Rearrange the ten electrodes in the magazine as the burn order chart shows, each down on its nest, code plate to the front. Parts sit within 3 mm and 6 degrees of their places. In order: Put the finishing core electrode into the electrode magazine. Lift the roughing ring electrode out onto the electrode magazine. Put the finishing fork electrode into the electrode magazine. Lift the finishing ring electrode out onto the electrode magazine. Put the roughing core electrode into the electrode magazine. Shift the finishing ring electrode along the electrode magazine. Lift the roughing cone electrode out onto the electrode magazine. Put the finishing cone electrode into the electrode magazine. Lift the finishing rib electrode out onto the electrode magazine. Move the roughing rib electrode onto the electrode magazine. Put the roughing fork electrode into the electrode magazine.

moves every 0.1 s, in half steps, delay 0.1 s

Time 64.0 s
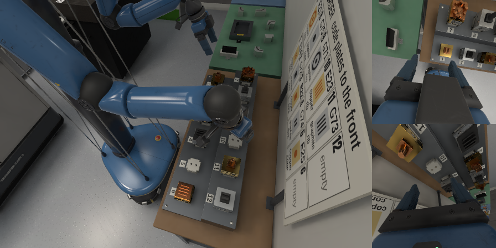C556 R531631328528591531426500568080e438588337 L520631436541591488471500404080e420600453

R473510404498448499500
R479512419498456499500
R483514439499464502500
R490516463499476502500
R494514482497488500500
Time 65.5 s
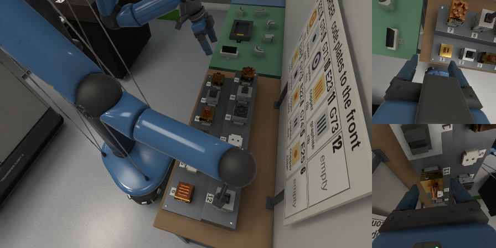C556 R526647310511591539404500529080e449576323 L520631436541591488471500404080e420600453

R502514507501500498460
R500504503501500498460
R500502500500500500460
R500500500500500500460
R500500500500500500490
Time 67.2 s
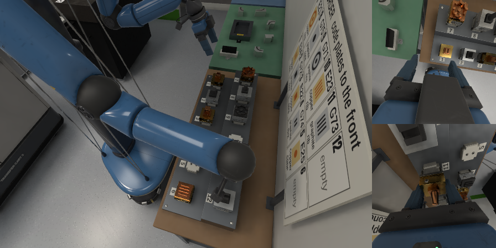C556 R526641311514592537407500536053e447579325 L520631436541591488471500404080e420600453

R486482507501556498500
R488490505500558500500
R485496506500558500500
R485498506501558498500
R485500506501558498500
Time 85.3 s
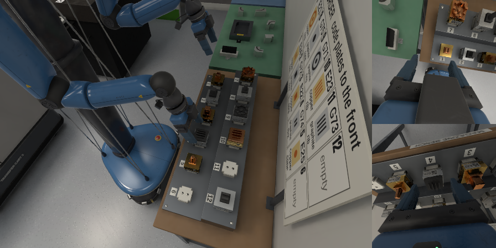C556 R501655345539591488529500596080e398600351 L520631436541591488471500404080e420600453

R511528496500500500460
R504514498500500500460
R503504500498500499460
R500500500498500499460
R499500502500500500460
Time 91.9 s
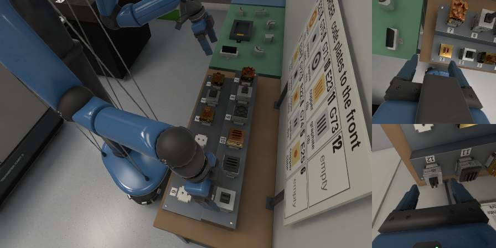C556 R514636287539591489529500596080e423594334 L520631436541591488471500404080e420600453

hold
hold
R504512498
R511526496
R519544495
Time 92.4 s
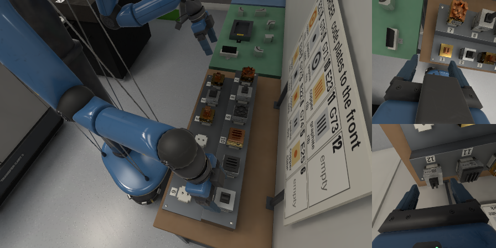C556 R514638286539591488529500596080e423594334 L520631436541591488471500404080e420600453

R524556494
R519546495
R513528497498500499460
R506514500498500499460
R501504498500500500460
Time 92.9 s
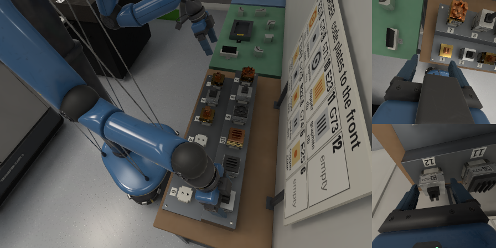C556 R519649285539591488529500596080e427592332 L520631436541591488471500404080e420600453

hold
hold
R500500500500500500460
R500500500500500500460
R500500500500500500490
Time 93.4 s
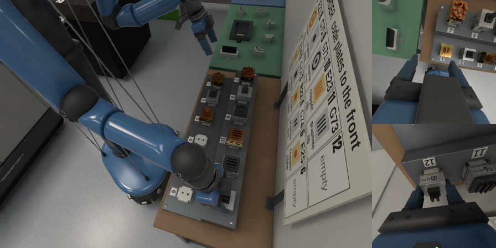C556 R519649285539591488529500596053e427592332 L520631436541591488471500404080e420600453

R500500500500500500490
R500500500500500500490
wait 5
R500490500
R502476501
R500452503
R497434510
R493426530
R487432552
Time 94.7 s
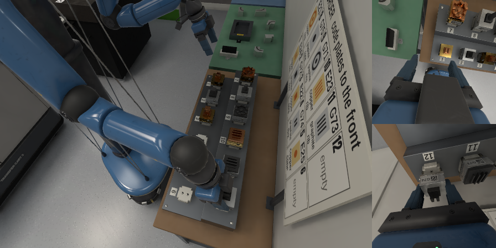C556 R519640286539591488529500596053e427593332 L520631436541591488471500404080e420600453

R481452575
R478472591
R476490597
R474504599
R474514599
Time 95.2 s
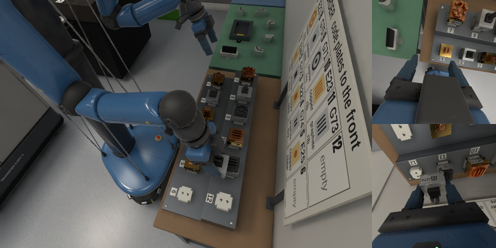C556 R514629306539591488529500596053e419597341 L520631436541591488471500404080e420600453

R476520597
R477528593
R478538588
R480552580
R483564570
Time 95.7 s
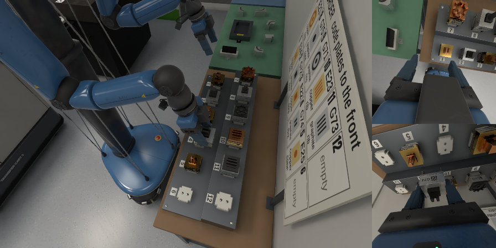C556 R507637333539591488529501596053e407600349 L520631436541591488471500404080e420600453

R487568549
R491564526
R495546512
R497526503
R500510500
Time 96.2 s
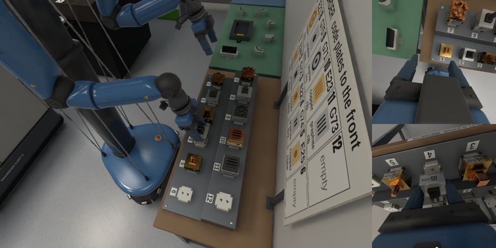C556 R505654344539591488529500596053e402600351 L520631436541591488471500404080e420600453

hold
hold
hold
R499504502
R499512502
R497516500
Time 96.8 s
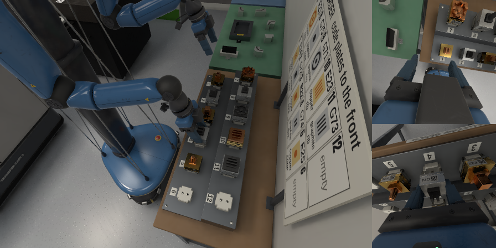C556 R505656344539591488529500596053e402600351 L520631436541591488471500404080e420600453

R498516499
R498516499
R499514502
R499510502
R499504502
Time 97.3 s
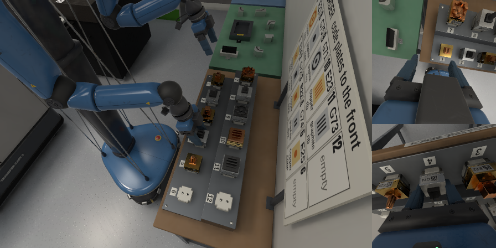C556 R505661344539591488529500596053e402600351 L520631436541591488471500404080e420600453

R497500500
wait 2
R499500502500498500527
hold
R497498500500500500500
hold
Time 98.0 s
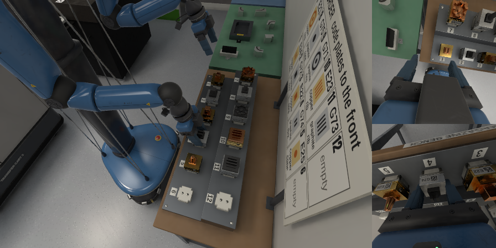C556 R505662344539591488528500596053e402600351 L520631436541591488471500404080e420600453

hold
hold
hold
hold
R497490500
R490476502
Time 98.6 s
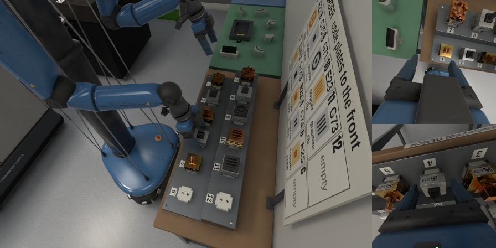C556 R504662344539591488528500596080e402600351 L520631436541591488471500404080e420600453

R478456508
R467436511
R457420514
R452414514
R453420513
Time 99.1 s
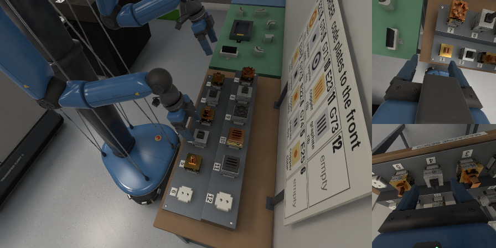C556 R497648346539591488528500596080e394601351 L520631436541591488471500404080e420600453

R458436512
R472464508
R487490503
R496500502
hold
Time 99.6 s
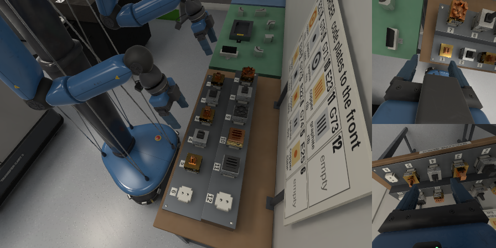C556 R488634349539591488528500596080e387600350 L520631436541591488471500404080e420600453

hold
hold
hold
hold
hold
